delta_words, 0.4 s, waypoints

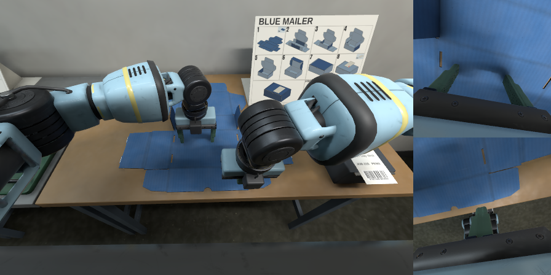R 85 393 176, 0 99 12, 100 0 3, 0. L -32 453 347, 0 100 0, 100 0 4, 90. Base. Head -1 52. Camera 1318, 0 79 61, 100 0 0

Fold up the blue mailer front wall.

R left 38 down 26 near 46 tipaway 7 L right 1 down 10 near 36 tipnear 1 B500500500
